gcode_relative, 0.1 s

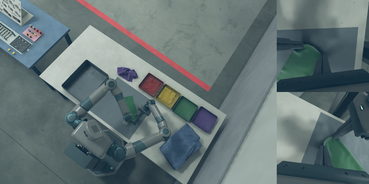R 483 -150 823, -56 16 -81, -10 96 26, 2. L 394 -95 814, 4 0 -100, -99 -11 -4, 2. Base. Camera 24 -355 2976, 30 16 -94, 58 -81 5

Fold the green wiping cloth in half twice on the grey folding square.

T1 G91 G1 X0.2 Y0.9 Z2.0 A0.3 B-1.1 C-0.6 S0.0
T2 G91 G1 X0.9 Y-0.2 Z3.0 A-0.1 B-0.5 C0.5 S3.5
